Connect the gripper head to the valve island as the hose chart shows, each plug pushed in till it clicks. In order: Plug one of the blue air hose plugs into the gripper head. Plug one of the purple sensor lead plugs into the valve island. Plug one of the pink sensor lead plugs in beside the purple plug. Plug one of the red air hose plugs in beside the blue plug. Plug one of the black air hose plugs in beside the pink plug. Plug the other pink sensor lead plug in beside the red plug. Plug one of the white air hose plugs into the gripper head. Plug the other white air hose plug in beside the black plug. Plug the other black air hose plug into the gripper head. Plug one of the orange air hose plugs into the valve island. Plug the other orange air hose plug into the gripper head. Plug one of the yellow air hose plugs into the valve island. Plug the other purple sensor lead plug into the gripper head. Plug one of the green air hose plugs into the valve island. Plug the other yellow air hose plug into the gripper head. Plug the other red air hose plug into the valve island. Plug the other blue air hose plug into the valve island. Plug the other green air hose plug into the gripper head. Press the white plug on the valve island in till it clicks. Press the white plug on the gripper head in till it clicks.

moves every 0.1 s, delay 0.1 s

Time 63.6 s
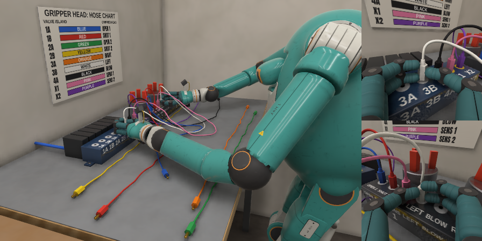C519 R478580557401510487486488598003t500489630i512507629m488512632e600551591 L450582486436502576576505564007t500514629i512489631m488489630e539575390

R500513500 L499512499e494495491
R500509500 L500508499e491490487
R494498501500500500500 L495504501500500499500e501502501
Le513516510
Le515517510
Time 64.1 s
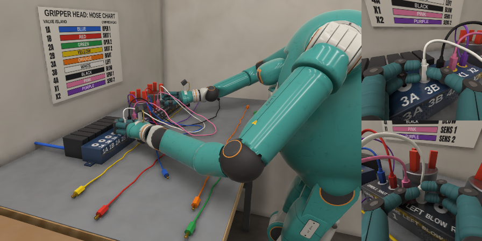C519 R478580557401511487486489598003t500489630i512507629m488512632e600551592 L449583486434505575575508565007t500516629i512491630m488492629e532567384

Le514516509
Le513515509
Le512514509
Le512514509
R497502500500500500500 L497502500500500500500
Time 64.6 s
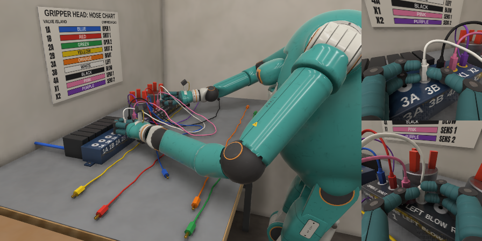C519 R477580557401510487486489598003t500489630i512506629m488512632e600550592 L449583486434504575575507565007t500516629i512491630m488492629e532568384

hold
hold
hold
R498501500 L498501500500500500500
hold
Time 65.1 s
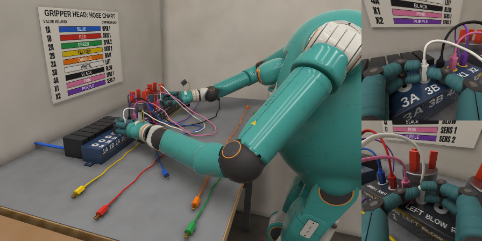C519 R477580557401510487486489598003t500489630i512506629m488512632e601550592 L449583486434505575575508565007t500516630i512491630m488492629e531566383

hold
hold
hold
R499500500 L499501500500500500500
hold
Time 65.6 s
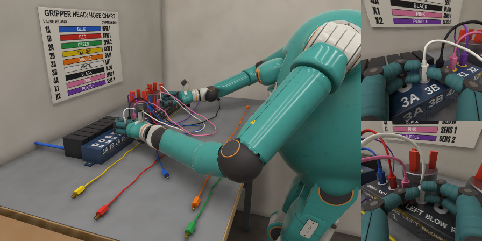C519 R477580557401511487486489598003t500489630i512506629m488512632e601550592 L449583486435505575576509565007t500516629i512491630m488492629e531566383

hold
hold
Rt500518487i500490493 L498500501501500500500t500489494i500507496m500506496
R497497500t500510492i500497497m500491494 L497500501502500500500t500498499i500501499m500501499
R495496501501500501500t500498498i500507500m500501498 L496501500503500499500t500501500i500499500m500499500
Rt500492500i500511501m500506499 Lt500503500i500498500m500497500
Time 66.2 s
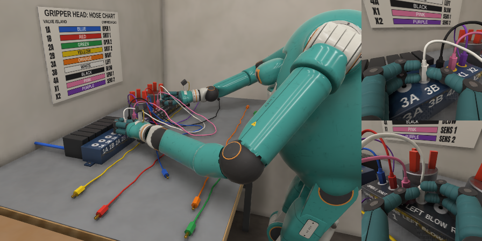C519 R477580557401511487486489598003t500489630i512506629m488512631e601550592 L449582486435504576576508565008t500516629i512491630m488491629e533568384

R497497500t500492501i500511502m500507500 Lt500504500i500496500m500496500
Rt500493501i500509502 Lt500505500i500493500m500492501
Rt500497499i500503500m500502500 L498503500i500493500m500492501
Rt500500499 Lt500502501m500492502
Ri500499500 Lt500500501m500493502
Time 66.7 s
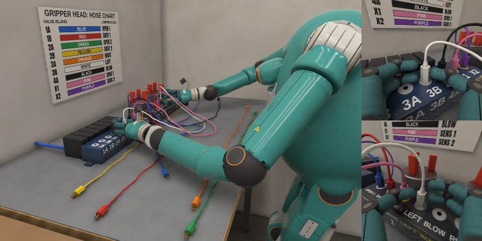C519 R476578557401509487486488598021t500480630i512519631m488518631e600550592 L448582486435503576576507565020t500522629i512485630m488485629e535570386

Li500499501m500494502
R501501500 L500502499t500498500
R503501500 L502501497
R506499501 L505500494m500498501
R510496501 L509497490m500500501
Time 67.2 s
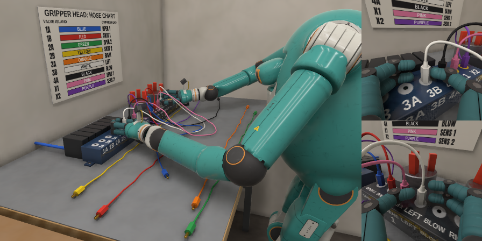C519 R477578557401510487486488598020t500481629i512518631m488518630e601550593 L448582485435504576576507565024t500522630i512482631m488479631e534569384

R516493504500499499500 L513494484499501499500t500498500m500501500
R521490508501496498500 L518490477497505498500t500498500m500502500
R524489513502491496500 L521488470495509497500m500503499
R526490519502486493500 L524489462491513496500m500503499
R526492525504482490500 L525488456488517495500
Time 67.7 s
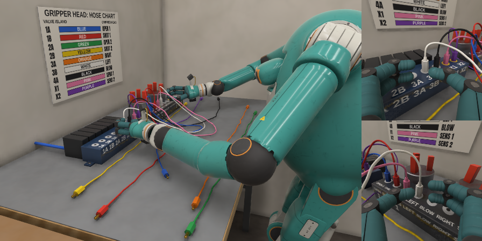C519 R488574561403515478476487596020t500481629i512518631m488518630e613542600 L457578473442511581581507558021t500519630i512482631m488480631e536556365

R526494528505480489500e531508502 L526489454487519494500
R527495530505479488500 L526491453486520493500
R527494529504478488500 L526490452486521493500e512467473
R527493530504477488500 L526489450485521493500
R527493530505476488500 L527493450483520494500
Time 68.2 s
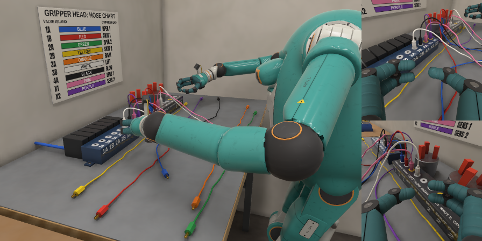C519 R503571577424537447440488579020t500481629i512518631m488518630e622539602 L472573447476538589597506524020t500519630i512482631m488482631e545539348

R527494530506476488500 L527498451481518495500
R529496531509478487500 L527503451477515497500
R531500534514480486500 L527509452473512500500
R536506537522481486500 L528513452470510502500e510440491
R539512539529483487500 L529516453469509503500e509436498
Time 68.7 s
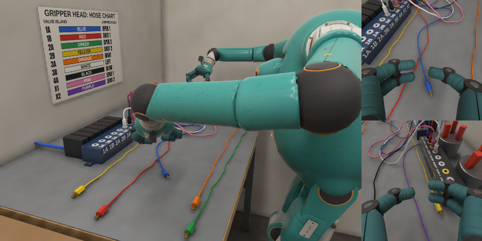C519 R521570594461562433412495547020t500481629i512518631m488518630e612528604 L487574419501573568600504494020t500519630i512482631m488482631e549512340

R542516542535484487500 L529517453469508503500e507435506
R543519543538485488500 L528518454469508504500e504437513
R541522540537486489500 L527519458471508503500
R536520535532488491500 L524517463475507503500
R527518526524491493500 L518516471481505502500
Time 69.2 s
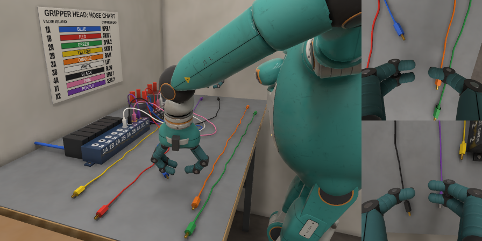C519 R544580618492598480401495516020t500481629i512518631m488518630e621516606 L502584393502598518597503477020t500519630i512482631m488482631e551483347

R518515517516494495500 L512514481487503501500
R509511508509497497500 L506510490493502501500
R503507503 L502506496
hold
R500501500500500500500
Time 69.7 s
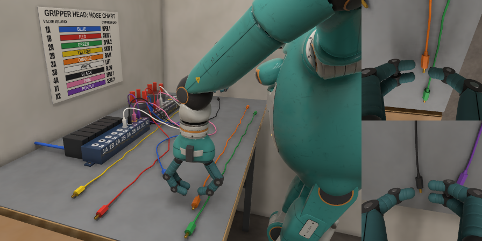C519 R551586625499600500400499508020t500481629i512518631m488518630e624515607 L507589385500600502596501472020t500519630i512482631m488482631e551483346

hold
hold
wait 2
R500502500 L500501500
R500503500 L500502500
hold
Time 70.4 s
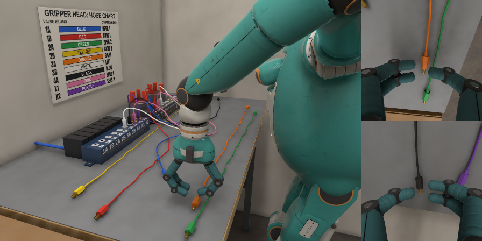C519 R551587625499600500400499508020t500481629i512518631m488518630e624515607 L507590385500600502596501472020t500519630i512482631m488482631e551484346

hold
R501507500500498499500 L504504501499501500500
R502515500500497499500 L506508502
R503521501500496499500 L505511503499501500500
R503521501e497506500 L502512502499501500500
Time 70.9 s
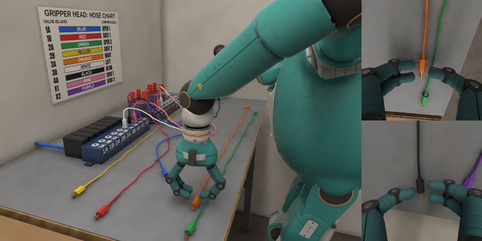C519 R552592625500600500400500505020t500481629i512518631m488518630e623517606 L509592386500600501596500471020t500519630i512482631m488482631e551488344

R501516500500498500500 L497509502e505533489
R500508500 L493505502e503530492
R500503500 L492502502
L493501502
L496501501
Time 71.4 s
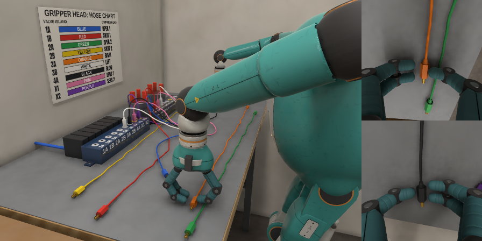C519 R552597625500600500400500502020t500481629i512518631m488518630e622519606 L506596387500600500596500470020t500519630i512482631m488482631e553504339

hold
hold
hold
L501500501500501501500
L502501501500502501500
L503501500500503500500
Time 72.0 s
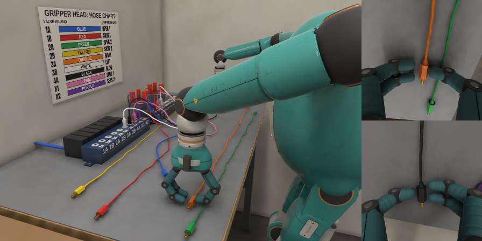C519 R552597625500600500400500502020t500481629i512518631m488518630e622519606 L506596388500600500595501469020t500519630i512482631m488482631e553505339

L504502500500504500500
L503502500
L501502500
Ri500501500
hold
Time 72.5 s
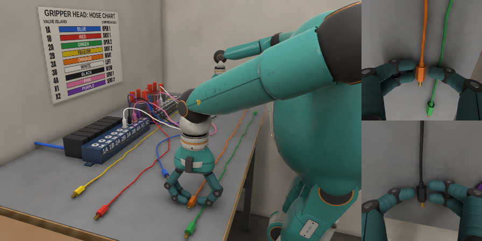C519 R553597625500600500400500502020t500481629i512518631m488518630e622519606 L507597388500600500594500466020t500519630i512482631m488482631e553505339

hold
Rt500505500i500495500m500495500 Lt500496500i500505500m500505500
hold
Rm500495500 Lt500496500i500505500m500505500
Rt500498500i500495500m500495500 Lt500496500i500506500m500505500
Rt500504497i500496498m500496498 Lt500502500i500503500m500501500
Rt500511493i500491495m500492495 Lt500497498i500504498m500504498
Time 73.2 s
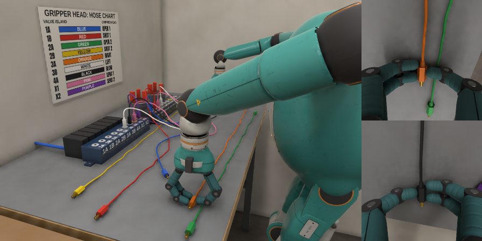C519 R552597625500600500400500502012t500483630i512513631m488513631e622519606 L507597388500600500594500466011t500515630i512488632m488487631e553505339

Rt500517489i500488492m500489492 Lm500504498
Rt500515490i500489493m500489493
Rt500515492i500487493m500488494 L500500500
Rt500513493i500489495m500490496
R500498500t500514492i500488494m500489495 L500497500
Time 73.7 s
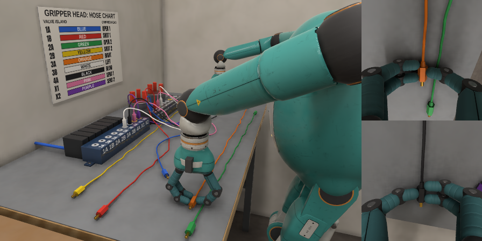C519 R552597625500600500400500502007t500487628i512512629m488511629e623519606 L507597388500600500594500466010t500515630i512489631m488488631e553505339

R499493499499501500500t500514491i500487493m500488494 L499492501i500503499
R495486496495502501500t500513492i500488494m500489495 L496486506504499499500t500497499
R489478491490504503500t500510494i500491495m500492496 L491479513510497498500t500496498i500503498m500503498
R481474483483507504500 L483474524518495497500i500504498
R472472476474510506500 L475471535527492495500t500495497i500505498m500504498
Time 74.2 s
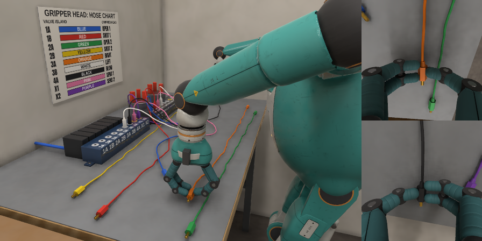C519 R549590622497599490400498507007t500487629i512512630m488511630e620518606 L504589392501599510595502469008t500514629i512489631m488489630e553499340

R465472469467513508500 L468470544534490494500
R461472465463515509500 L464470550538488493500t500494497m500505498
R461474464463516510500t500512492i500490494m500491495 L464473552538488494500t500493497i500506497
R462477464465517511500t500513491i500488493m500490495 L465476552537487495500
R465483465471518512500t500515490i500487492m500488494e505520497 L469481548532486498500t500492496i500507496m500507497
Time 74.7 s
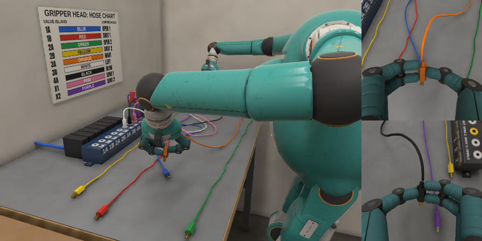C519 R529574602472572437407496536007t500487629i512512630m488511630e611528603 L486574420502572569600504492008t500514629i512489631m488489630e548528342

R468488467478520513500 L473488543525484501500
R471493470484522513500 L476494540520481504500
R474499471489524513500 L477500538516480506500t500491495i500508495m500508496
R475501472492525513500 L478503536513479506500
R475501472494526512500 L479502536512479506500t500490494i500509495m500509495
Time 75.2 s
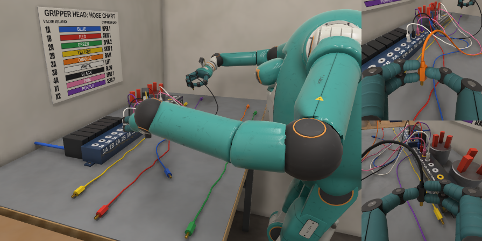C519 R511569585433539437430493571007t500487629i512512630m488511630e624539602 L471569444473538589596506526007t500514630i512489631m488489631e548547350

R479502475495522511500 L483502531510482506500
R486501483496515508500 L489501521507488504500
R491500488497510506500 L493501514505492503500t500489493i500510494m500510495e488490502
R492500490498509505500 L496499514505495503500e494503507
R492502490498509504500 L495499512504494503500t500488492i500511493m500511494e509537519
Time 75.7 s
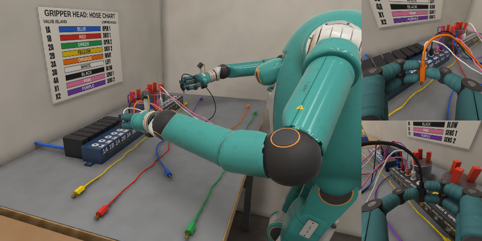C519 R502568576412523458455492589007t500487629i512512630m488511630e627545600 L463569456450523584587508549007t500514630i512490631m488489631e543548353

R492500490498508504500 L492501510504492502500e517551527
R489503487497510505500 L488504511505490502500t500487491e516552536
R481500482496515508500 L483501521507487504500e515555552
R476505480496517508500 L480507526508486504500t500486491i500512493m500512493e514552563
R475507484497514507500 L478508526507488503500e508537559
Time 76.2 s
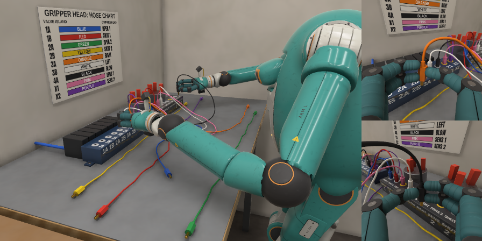C519 R495569570404512476475494597007t500487629i512512630m488511630e624548599 L458570465437512577578506563007t500514630i512490631m488489631e549572370

R476509489498510504500 L480509523504492502500t500485490i500513492m500513492
R478511493 L484511519502495501500
R482509497500502501500 L487509514t500484489i500514491m500514492
R489508499 L491507509
R494505499 L495505504
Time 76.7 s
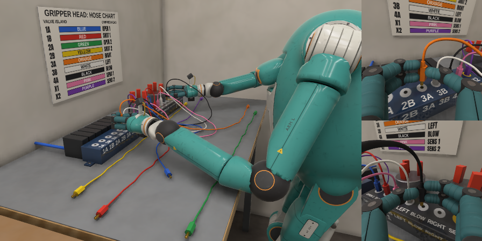C519 R482573565400504491491496600007t500487629i512512630m488511630e611556592 L448574477427504569569504573007t500514630i512490631m488489631e550583392

Lt500483488m500515491
hold
L500500500
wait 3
L500501500
hold
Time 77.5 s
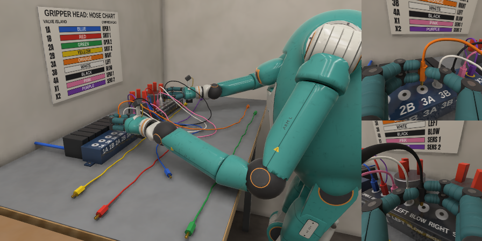C519 R481574564400504491491495600007t500487629i512512630m488511630e610557591 L447576478427504568569504573007t500514630i512490631m488489631e548582393

hold
hold
L502498497
L506496493
L510492489
L513488484
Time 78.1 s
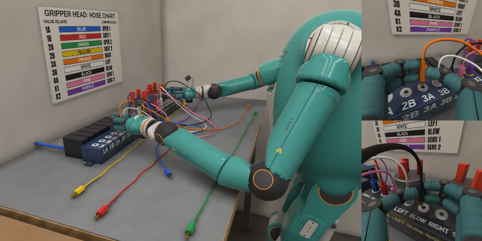C519 R481574564400504491491495600007t500487629i512512630m488511630e610557591 L449575476427504568569504573007t500514630i512490631m488489631e550583392

L510489479
L505492475
L497495471500501500500
L492498470
L491499476
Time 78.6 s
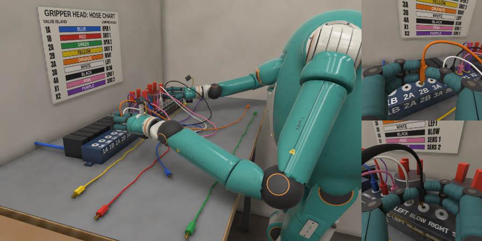C519 R481574564400504491491495600007t500487629i512512630m488511630e610557591 L450570461427504569569504572007t500514630i512490631m488489631e551577376

L494500485
L497500493
hold
hold
L499494500502499502500
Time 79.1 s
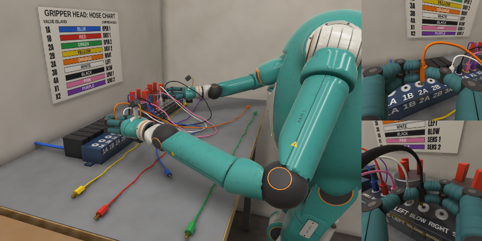C519 R481574564400504491491496600007t500487629i512512630m488511630e610557591 L448570457428504569569504572007t500514630i512490631m488489631e550573371

L499488498504499505500
L499482496506498507500
L498477495508497509500
L499474495509497510500
L500475494509498510500
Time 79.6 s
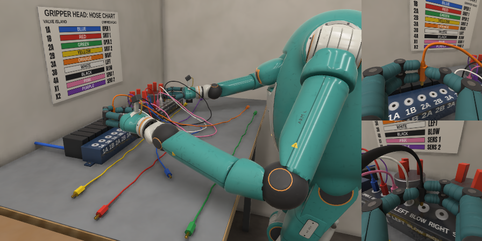C519 R481574564400504491491495600007t500487629i512512630m488511630e610557591 L448561455426488566566505575007t500514630i512490631m488489631e550574372

L501480494508498508500
L501486495506499505500
L501493498503499503500
hold
L500500500
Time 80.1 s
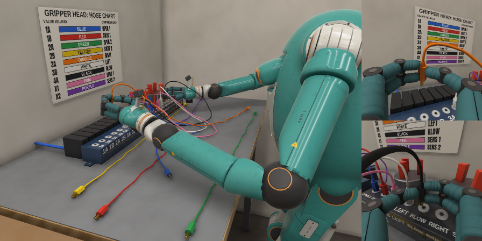C519 R481574564400504491491495600007t500487629i512512630m488511630e610557591 L448552453426473562563503577007t500514630i512490631m488489631e550573372

hold
hold
hold
Le497495496
L500500501e494491492
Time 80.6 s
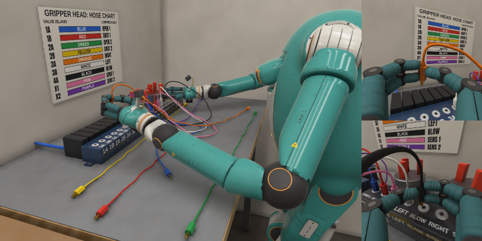C519 R481574564400504491491495600007t500487629i512512630m488511630e610557591 L448552453426473562563503577007t500514630i512490631m488489631e550573372

Le492488491
Le491486490
L499499500500501500500e489482488
L500501501e486478486
L500500501e484474486
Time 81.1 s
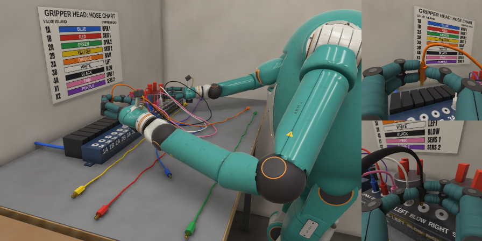C519 R481574564400504491491496600007t500487629i512512630m488511630e610557591 L448552453426473562564504577007t500514630i512490631m488489631e546566366

L500500501e483471488
L500499501e482469490
Rt500514490m500487492 L500501501500500499500e482469492
Le483470495
L500500501e483470497
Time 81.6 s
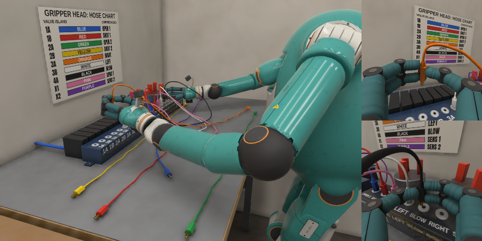C519 R481575564400504491491496600007t500487629i512512630m488511630e610557591 L448552453426474562564503577007t500514630i512490631m488489631e536551360

Le483471500
Le484473502
Le489481502
hold
hold
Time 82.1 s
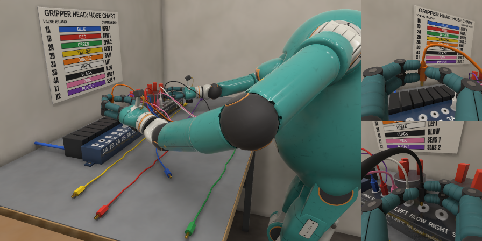C519 R481575564400504491491496600007t500487629i512512630m488511630e610557591 L448552453426473562564504577007t500514630i512490631m488489631e528537360

hold
hold
L503508507497501497500
L505516515494502494500
L508527527491503489500
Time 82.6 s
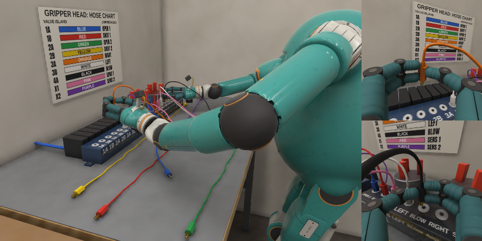C519 R481574564400504491491495600007t500487629i512512630m488511630e610557591 L449556456426479564565504576007t500514630i512490631m488490631e528537361

L509536535488503486500
L506536536488503488500
L499529532491503492500e485504523
L492522526496501495500e487506523
L489515520
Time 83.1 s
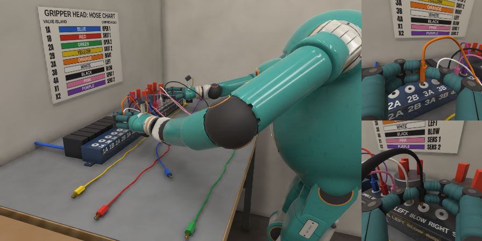C519 R481574564400504491491495600007t500487629i512511630m488511630e610557591 L450573473427503569569504573007t500514630i512490631m488490631e521541372

L491511514499500499500
L493505508
L496503504
L499501501
hold
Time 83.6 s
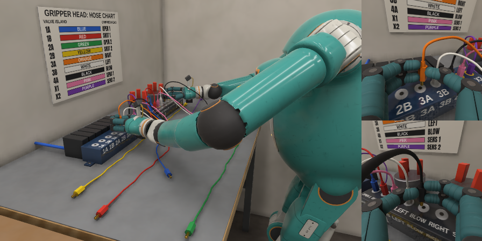C519 R481574564400504491491495600007t500487629i512511630m488511630e610557591 L447576478427504569569504572007t500514630i512490631m488490631e520544377

hold
R500502502 L499501499
R500503503 L499503498
R499504502 L499505498
R498505501 L499506499
R499506501 L499507500
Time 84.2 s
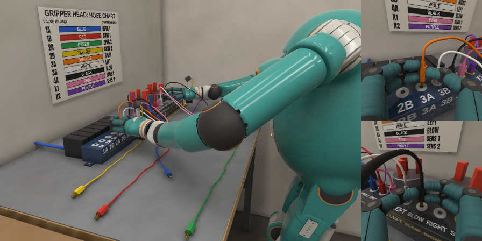C519 R481576565400504491491495600007t500487629i512511630m488511630e610559589 L446578477427504569569505572007t500514630i512490631m488490631e520545377

R499506501 L499506500
R499506500 L500505500
R500507500 L500506500
hold
hold
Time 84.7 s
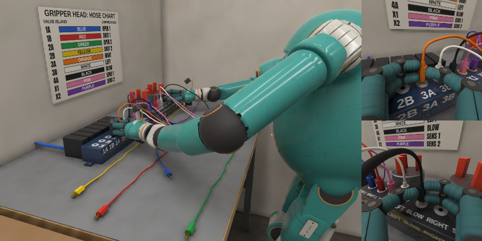C519 R480578565400504491491495600007t500487629i512511630m488511630e610562587 L446580477427504569569504572007t500514630i512490631m488490631e521547378

hold
R500506500 L499507500
R500512500 L499513500
R500515500 L500516500
R500518500 L500518500
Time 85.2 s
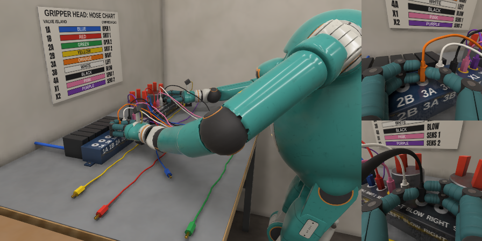C519 R480579565400503492491495600007t500487629i512511630m488511630e610565584 L446581477427503569569505573007t500514630i512490631m488490630e521548379

R501515500 L500516500
hold
R500511500 L500512500
R500508500 L500509500
R500505500 L500506500
